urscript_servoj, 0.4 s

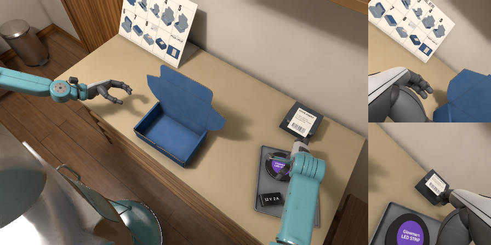R joints 72 55 -61 73 63 -57 17, 633 -417 106, 0 0 -100, 100 -1 0, 96, tips 14 -36 107, 22 129 108, 4 129 109. L joints 72 79 -100 124 144 15 23, 471 211 129, 28 -93 -25, -89 -35 30, 62, tips 15 -8 124, 21 -85 125, 4 -85 126. Torso joints 291. Base. Camera 207 -287 833, 39 29 -87, 61 -79 1
servoj([1.2611, 0.9525, -1.0698, 1.2681, 1.1071, -0.9915, 0.3006]) # right
rq_move(0) # right
set_thumb([0.014, -0.036, 0.107]) # right
set_index([0.022, 0.129, 0.108]) # right
set_middle([0.004, 0.129, 0.109]) # right
servoj([1.2493, 1.3809, -1.7392, 2.1609, 2.5083, 0.2674, 0.3960]) # left
rq_move(90) # left
set_thumb([0.015, -0.008, 0.124]) # left
set_index([0.021, -0.085, 0.125]) # left
set_middle([0.004, -0.085, 0.126]) # left
set_torso([0.291])
set_base([0.000, 0.000, 0.0000])

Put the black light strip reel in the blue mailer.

servoj([1.2155, 0.9313, -1.0739, 1.2309, 1.0920, -0.9334, 0.2938]) # right
set_thumb([0.015, -0.031, 0.112]) # right
set_index([0.022, 0.124, 0.113]) # right
set_middle([0.004, 0.124, 0.113]) # right
rq_move(89) # left
